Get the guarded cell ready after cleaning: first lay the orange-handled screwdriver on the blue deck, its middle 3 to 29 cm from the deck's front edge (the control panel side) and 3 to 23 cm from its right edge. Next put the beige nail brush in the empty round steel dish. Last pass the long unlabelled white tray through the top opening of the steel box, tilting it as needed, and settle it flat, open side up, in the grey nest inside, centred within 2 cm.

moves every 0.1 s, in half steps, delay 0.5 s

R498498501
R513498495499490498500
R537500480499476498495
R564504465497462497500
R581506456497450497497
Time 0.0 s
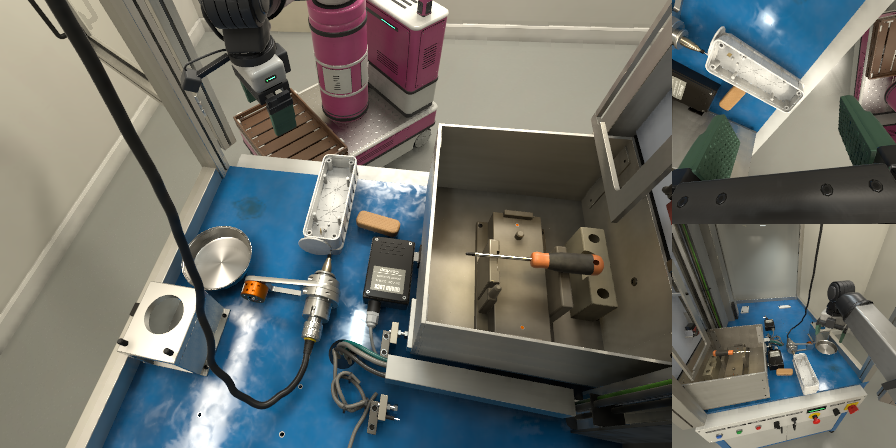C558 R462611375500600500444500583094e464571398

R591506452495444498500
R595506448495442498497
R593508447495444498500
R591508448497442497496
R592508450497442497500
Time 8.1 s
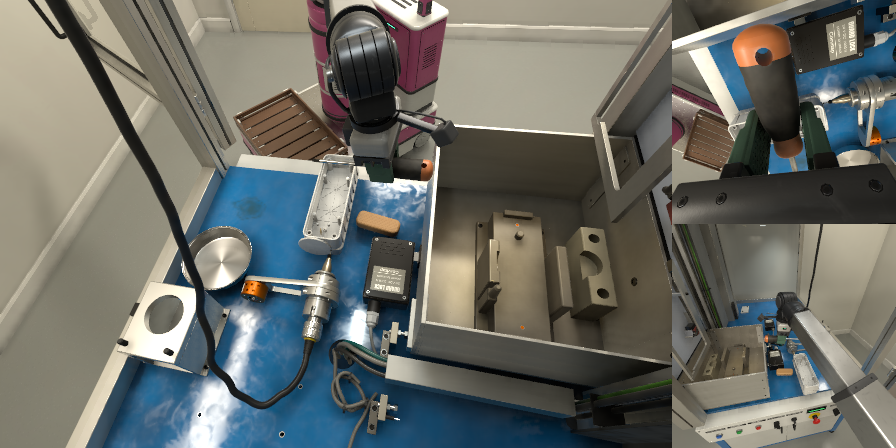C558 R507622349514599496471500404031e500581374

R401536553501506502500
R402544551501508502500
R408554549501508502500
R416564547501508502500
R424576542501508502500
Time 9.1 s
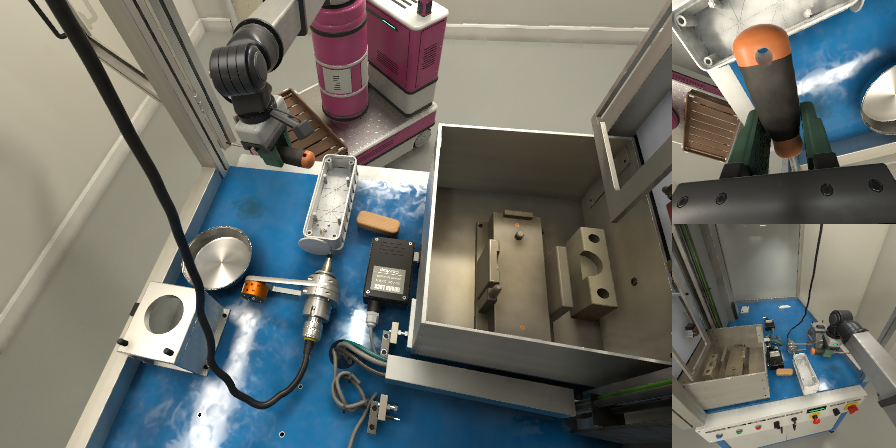C558 R457641375511599495460500408031e457596400

R496580502
R498558501
R500538500
R500522500500502500522
R500510500
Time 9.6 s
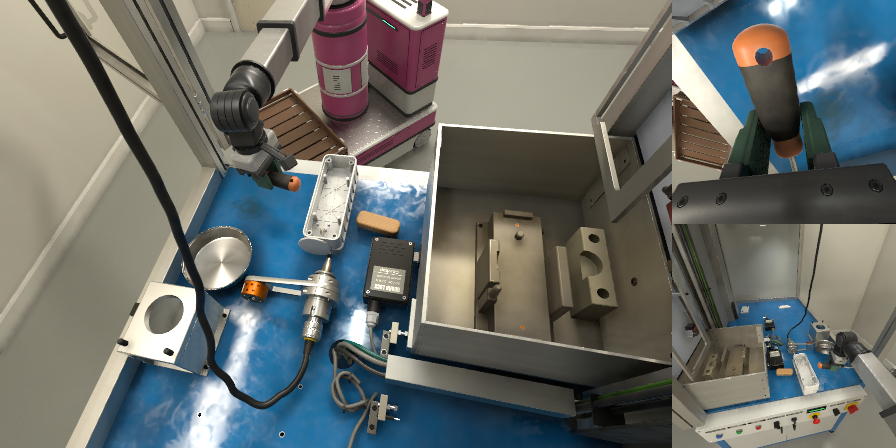C558 R448667380510599495456500410031e447619407

hold
hold
hold
hold
hold
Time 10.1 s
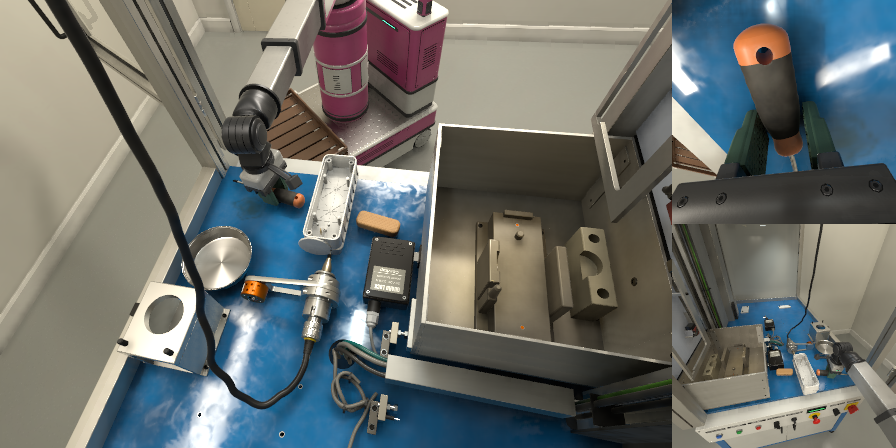C558 R448679380510599495456500410050e447632407

hold
R501498502
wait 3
R507474497
R519448492501498502500
R534424484
R547418478502498504500
R562422472502498504500
R575434467502496504500
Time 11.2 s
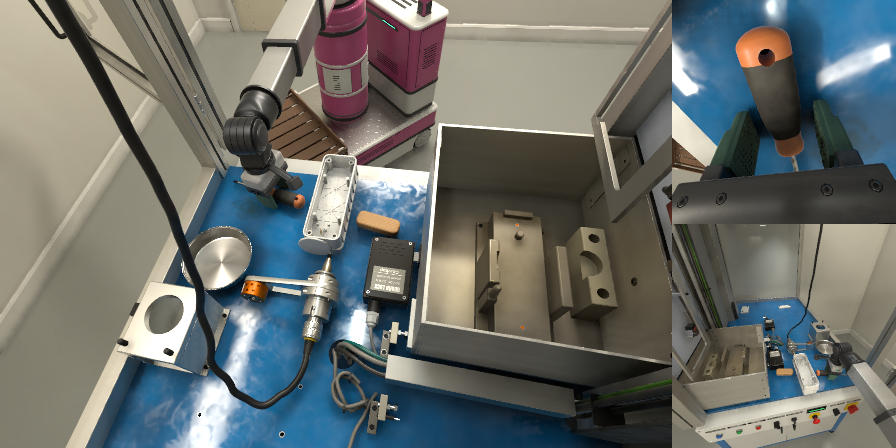C558 R448680380510599495455500410053e447633407

R584454463502496504500
R590468461502496504500
R594484460502498504500
R594492460502498504500
R597498458502498506500
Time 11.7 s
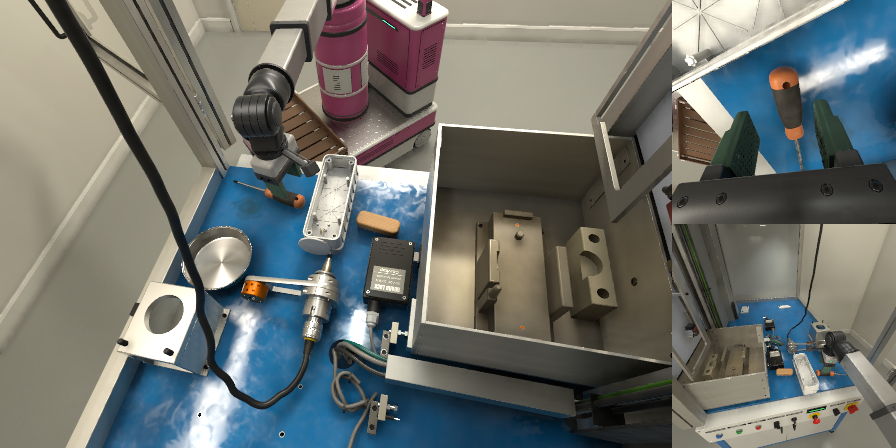C558 R460662375507600496457500410053e457618402

R596500459502496504500
R586516463502496504500
R570532469
R546540479501500502500
R521538489
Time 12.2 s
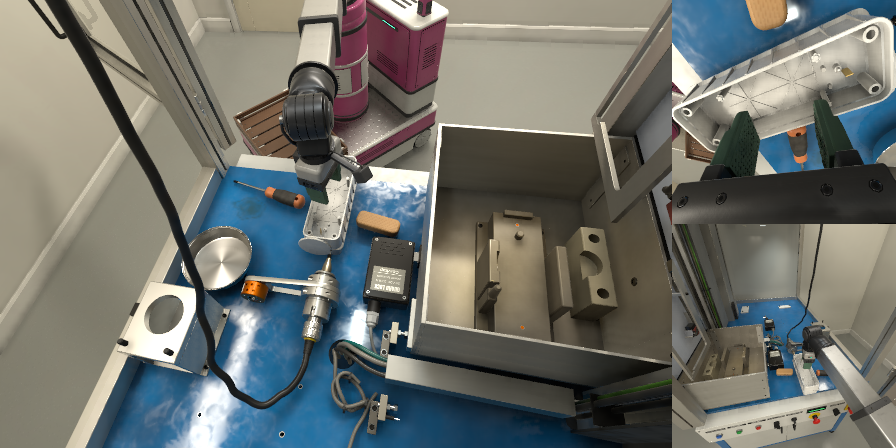C558 R483657365503600498459499409053e479612392

R507522497
R503506501500498500500
hold
hold
hold
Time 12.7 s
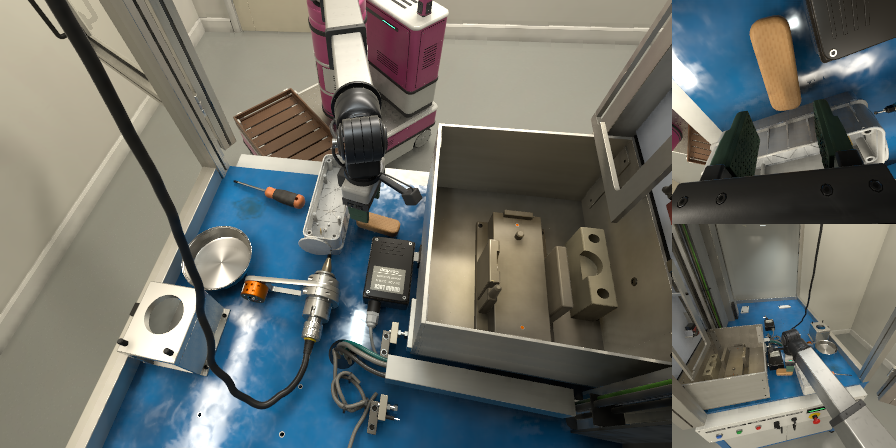C558 R501664357500600500461499408053e498617383

hold
hold
R496496500
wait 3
R499520503
R501540502
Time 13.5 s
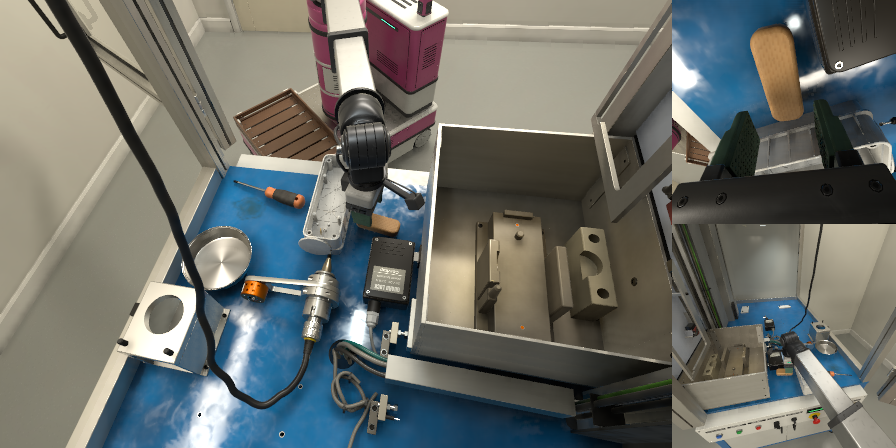C558 R502666357500600500462500408053e500620382

R502550504
R501542502
R499530503
R498520501
hold
R498502501
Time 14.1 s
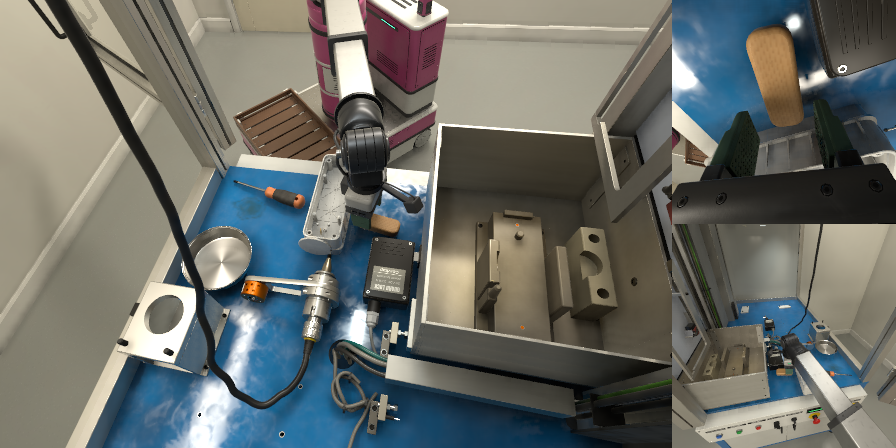C558 R501670357500600500462499408053e499624382

hold
R499498503500500500460
R499496503500500500460
R498496501500500500460
R498496501500500500461
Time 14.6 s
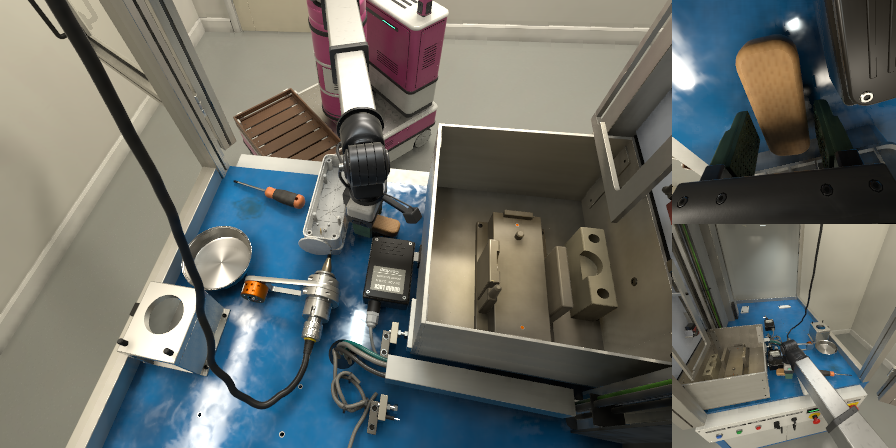C558 R502678357500600500462500408053e500631382

hold
hold
R500480500
R500450500
R498426501
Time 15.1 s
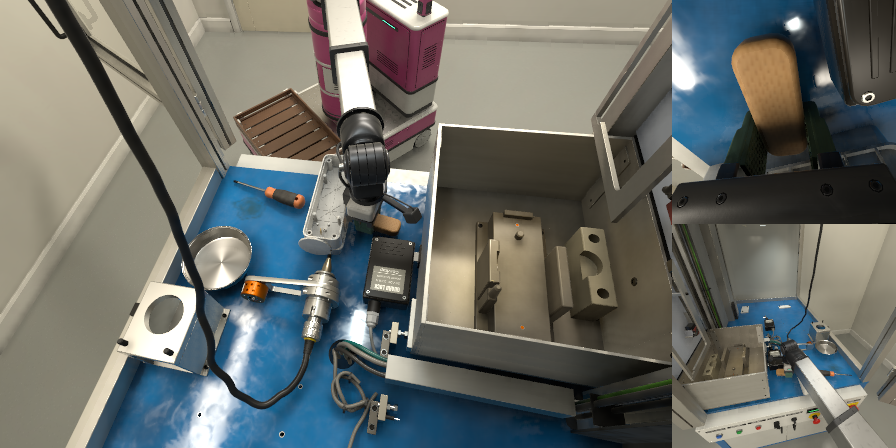C558 R502678357499600500462500408035e500631383

R499422503
R499440503
hold
R498490501
hold
R498496501
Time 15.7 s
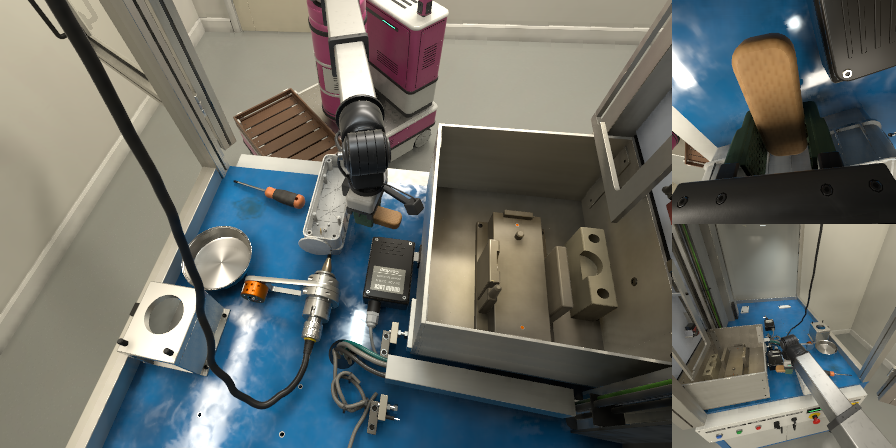C558 R502668357499600500462499408035e500624382

R498492501
R496466502
R491440499500502500500
R475424497500508500500
R454430493499516498500
R425454490499526498500
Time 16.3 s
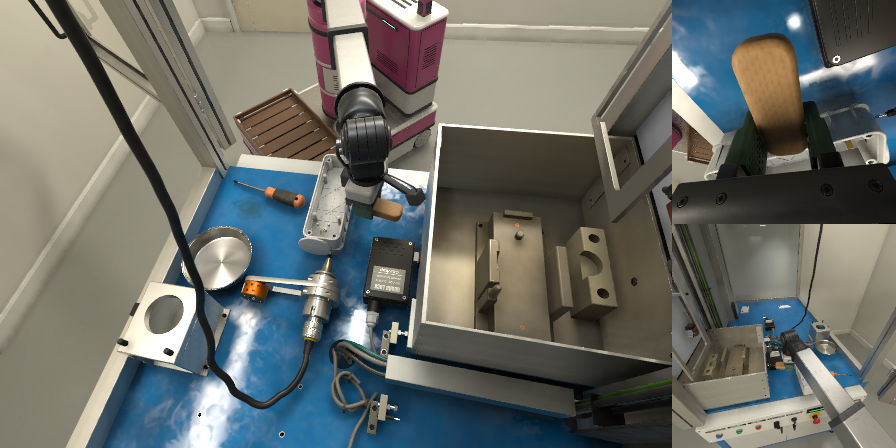C558 R502663357499600500462499408035e500617383

R401480484500532500500
R389494483500536500500
R384496480500538500500
R382496481500538500500
R382496481500538500500
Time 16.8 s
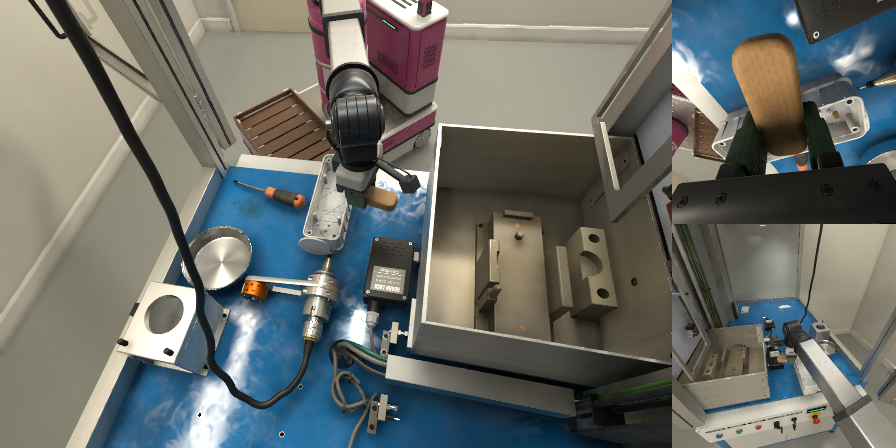C558 R497650357500600500457500410035e496606382

R382496481500538500500
R382496481500538500500
R383498483501538502500
R383498483501538502500
R385498482500536500500
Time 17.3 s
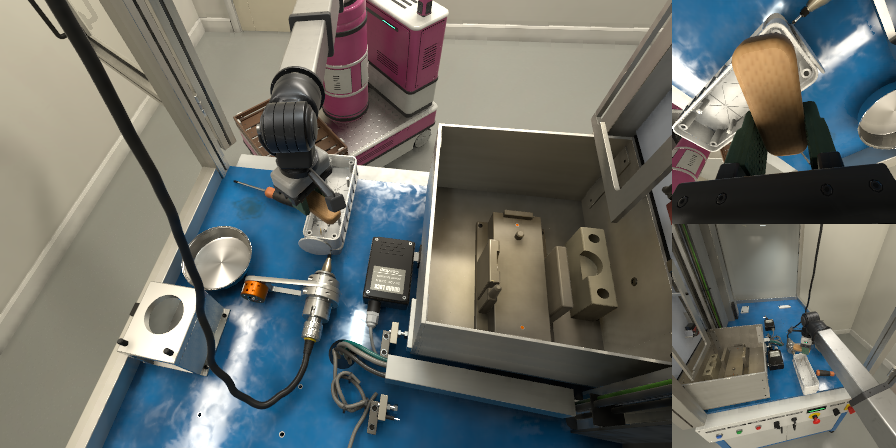C558 R471648352500600500432500427035e472604377

R391504482500536500500
R410530485500530500500
R430560488498522501500
R458584493498514501500
R476590499
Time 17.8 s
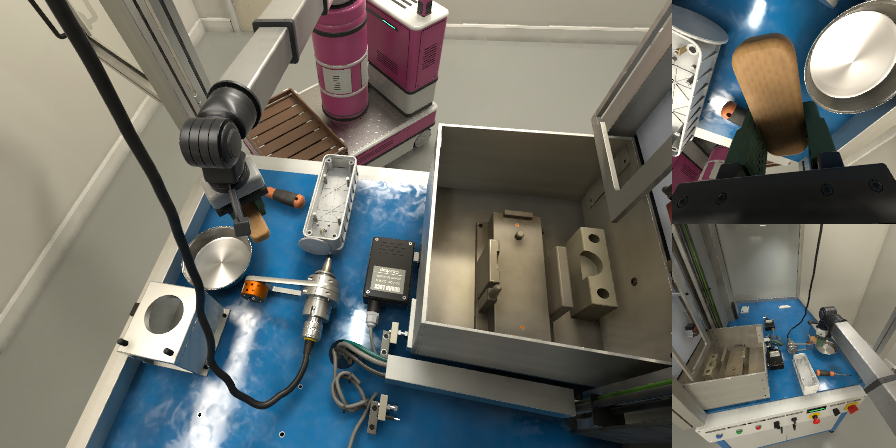C558 R441648347500600500411500454035e445604371

R490578502
R496558502500500500500
R500538500
R500524500500500500517
R500510500
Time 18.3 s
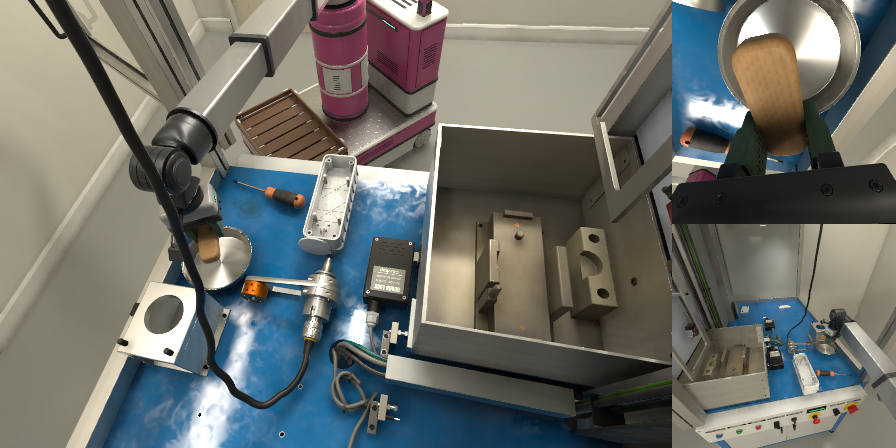C558 R421659343500600500403500475035e427613367

hold
hold
hold
hold
hold
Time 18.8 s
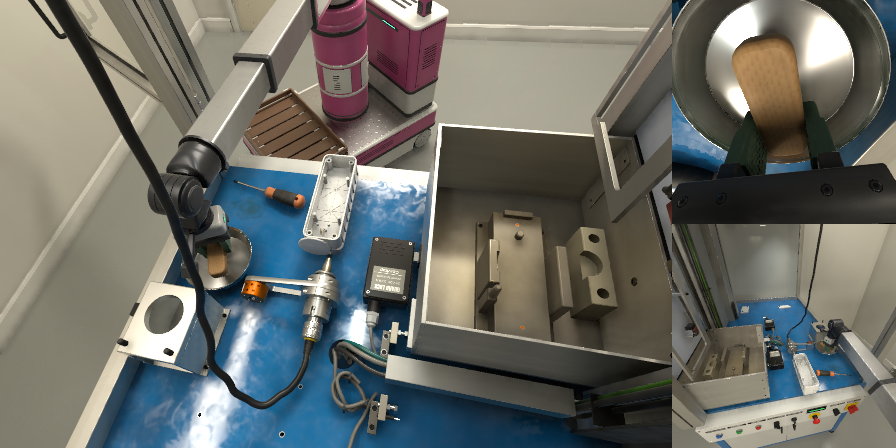C558 R420673343500600500403500476035e426627367

hold
hold
R501498502
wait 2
R498496501
hold
R498480501
R501452502
R506422504500502500505
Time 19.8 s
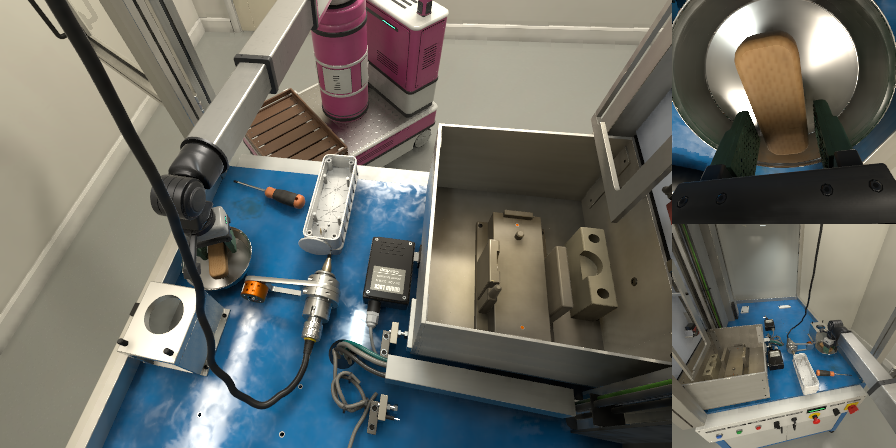C558 R420674343500600500403500476052e426627367

R516400507500504500500
R532410515498506501507
R553438524496510500500
R576472534496516500508
R594488539494520500500
R604496544494522500507
R607496545494522500500
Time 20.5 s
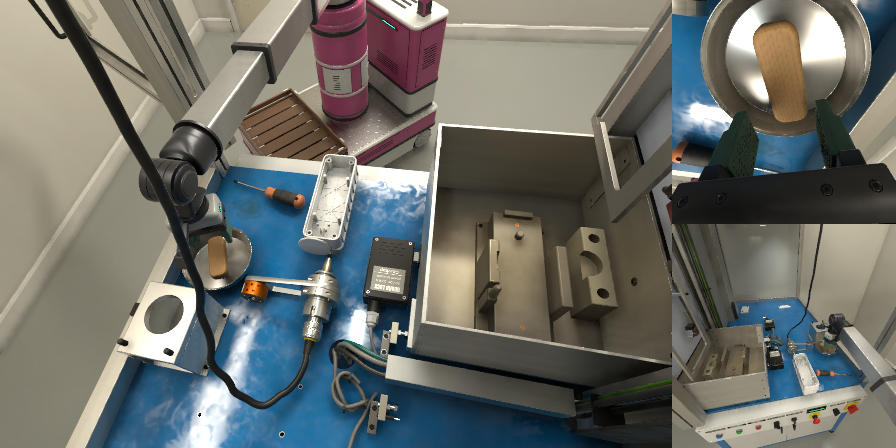C558 R422661343500600500403500477057e427615367

R609496544494520500507
R609496544493520499500
R607498545495522498507
R607496545495522498500
R600496543495520498505
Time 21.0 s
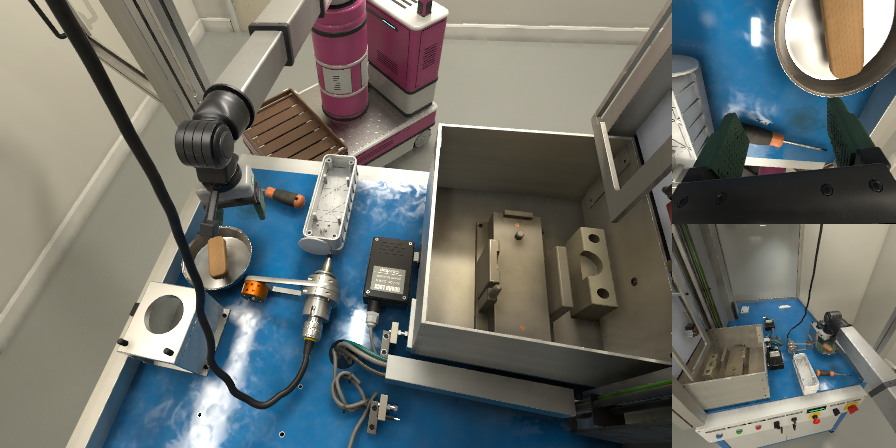C558 R441653351499600496400498491074e446608378

R585498539495516498500
R561504527496512500500
R534516514
R511518506499504498500
R501512502
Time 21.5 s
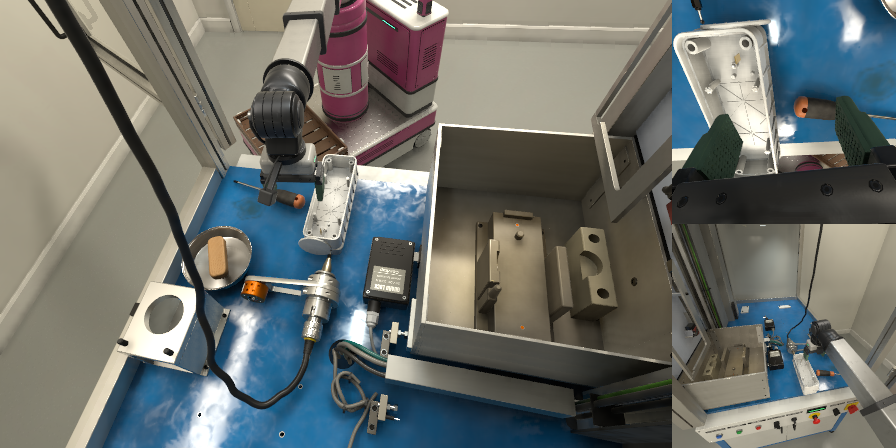C558 R469653362498600491401499510088e471609391

hold
hold
R498496501
R498500501
R497516499
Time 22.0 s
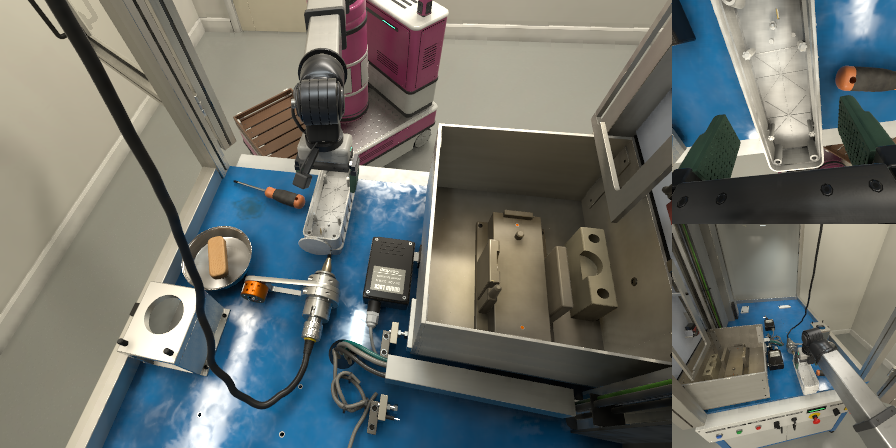C558 R482656368497599488402499519093e483611399

R497534497
R496542495
R497536497
R497526499500498500500
R497518499
R497508499
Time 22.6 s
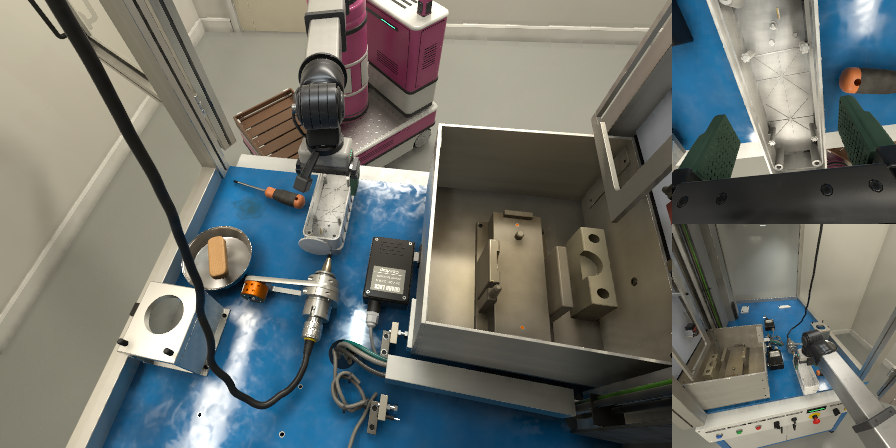C558 R482659368498599488402500520093e483613399

hold
hold
R499496503500500500460
R499496503500500500460
R498496501500500500460
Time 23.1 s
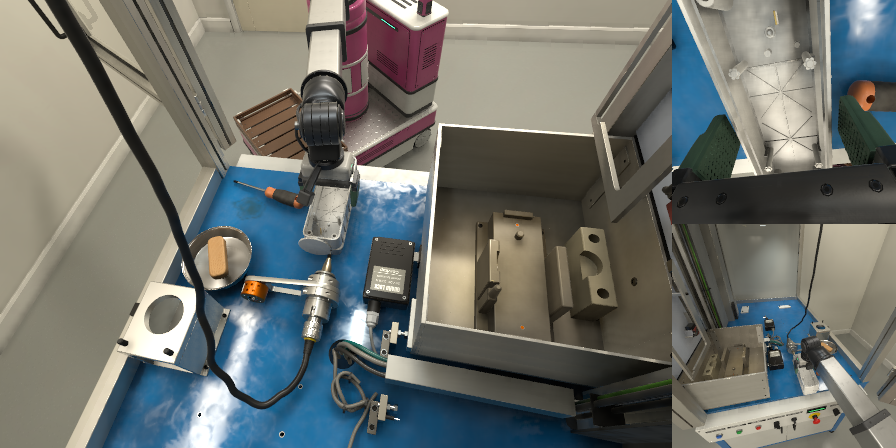C558 R482667367498599489402500519093e483621398

R498498501500500500460
R498498501498500501490
R498498501498500501490
R499484503500500500490
R500456504
R499434507
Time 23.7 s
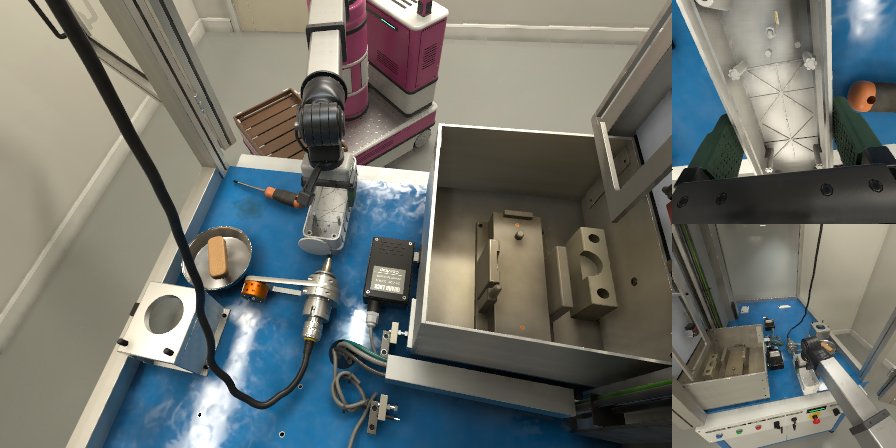C558 R482667367498599489402500519081e483621398

R499426509
R499444507
R500470504
hold
hold
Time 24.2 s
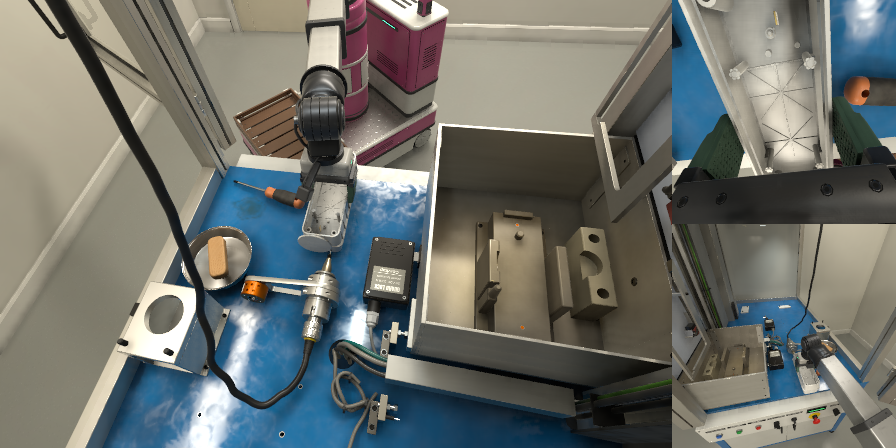C558 R482662368498599488402500519081e483618398

hold
R502468499492500501500
R507440497482500503500
R512414497474500504500
R514408497470500506500
R512418497474502506500
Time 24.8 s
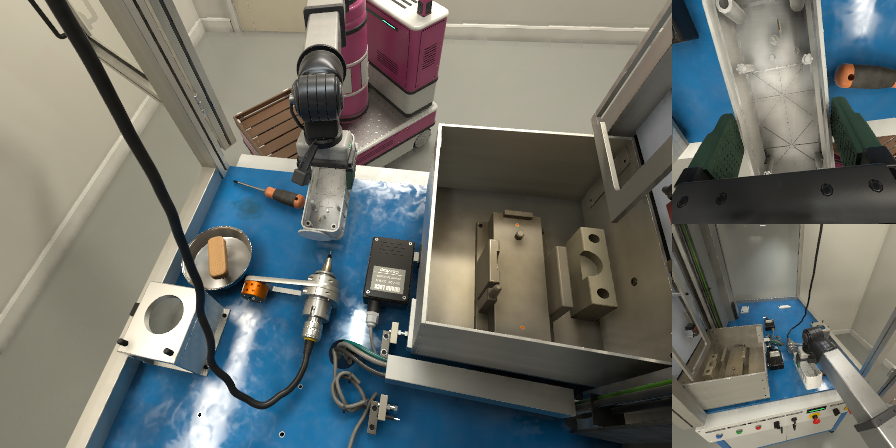C558 R482653369498599488402500519081e483609399

R507442497482502503500
R504470498
hold
R498496501
hold
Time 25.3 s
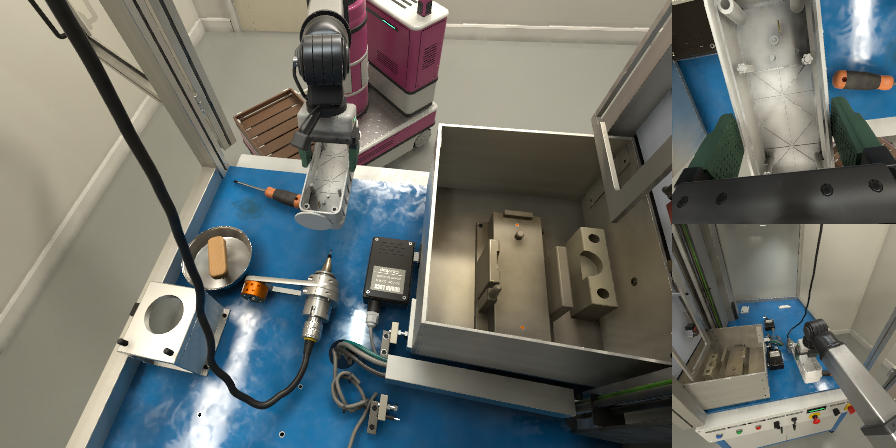C558 R485637368494595471402500519081e486598405

hold
R511472495498500501500
R524446486
R541422474
R553414465
R566416460498500501500
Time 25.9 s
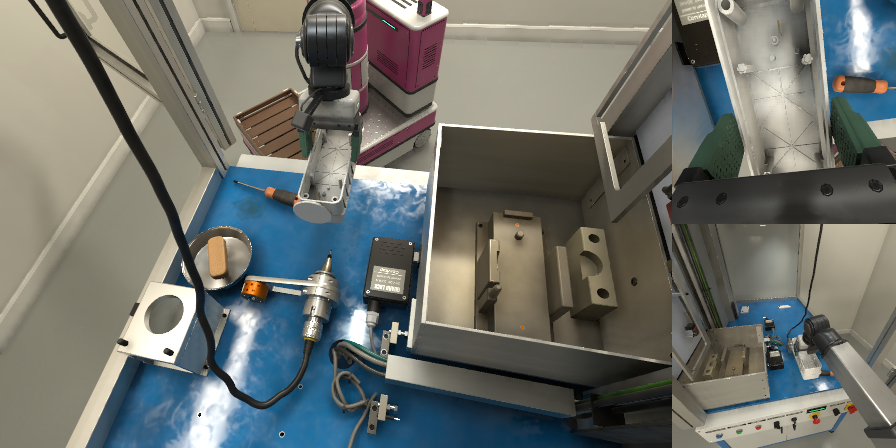C558 R486632367493594466402500520080e488593408

R572422455
R579436450497498499500
R584448446
R589462444
R591474441
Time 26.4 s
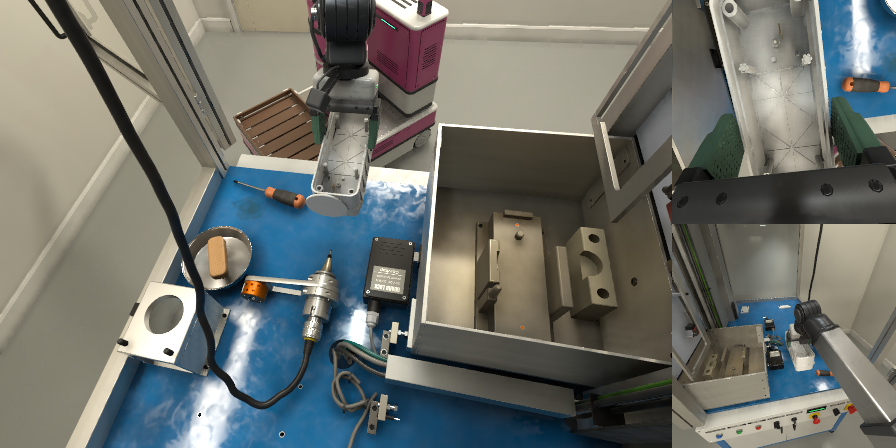C558 R495617362493593465402500520080e495582404

R592486441498500501500
R592494441
R595496442
R592498441
R593500442
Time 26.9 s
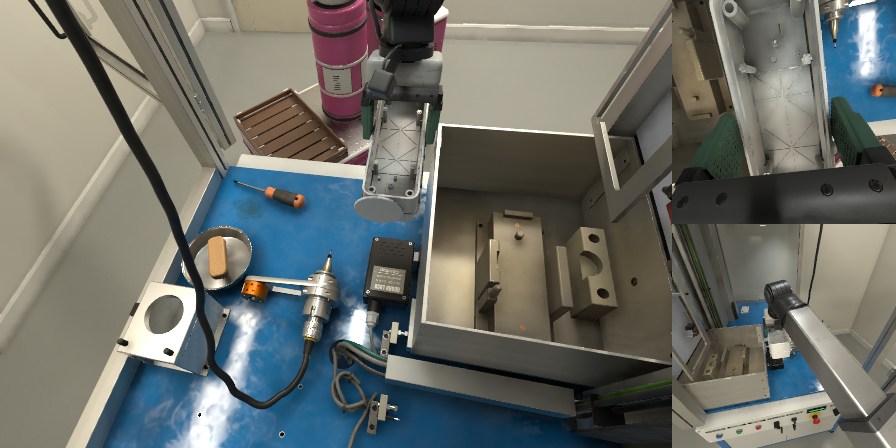C558 R516605349493593464402500519080e514568391

R591506443
R590520446497500499500
R582538447
R571562456
R557580464
